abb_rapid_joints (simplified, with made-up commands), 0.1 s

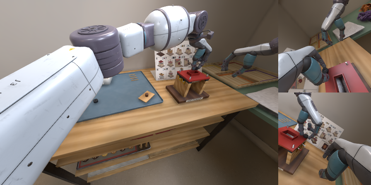R joints 138 89 -87 101 90 -61 7, 704 -590 166, 11 5 -99, 99 11 11, 45, tips 22 25 153, 29 90 155, 6 91 154. L joints 136 -13 -86 51 101 -61 -7, 781 -430 168, 0 0 -100, -31 95 0, 12, tips 21 -35 153, 24 -82 155, 9 -55 88. Torso joints 284. Camera 262 -9 405, 78 -8 -62, -11 -99 0
T_ROB_R: MoveAbsJ [137.5,88.7,-87.0,100.5,90.3,-61.0,6.7], v10, fine, tool0;
T_ROB_R: g_MoveTo 45.5;
T_ROB_R: Set_thumb [21.7,24.8,152.8];
T_ROB_R: Set_index [29.5,90.4,154.6];
T_ROB_R: Set_middle [6.0,90.9,154.2];
T_ROB_L: MoveAbsJ [135.7,-13.2,-86.1,51.2,100.8,-60.6,-7.5], v10, fine, tool0;
T_ROB_L: g_MoveTo 12.4;
T_ROB_L: Set_thumb [20.9,-35.5,153.2];
T_ROB_L: Set_index [23.6,-81.6,154.9];
T_ROB_L: Set_middle [8.8,-54.9,87.7];
Set_torso [284.5];

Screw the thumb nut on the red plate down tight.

T_ROB_R: g_MoveTo 45.4;
T_ROB_R: Set_thumb [21.9,24.0,152.9];
T_ROB_L: g_MoveTo 0.0;
T_ROB_L: Set_thumb [19.9,-46.5,151.2];
T_ROB_L: Set_index [24.6,-70.6,152.9];
T_ROB_L: Set_middle [8.8,-54.9,87.8];
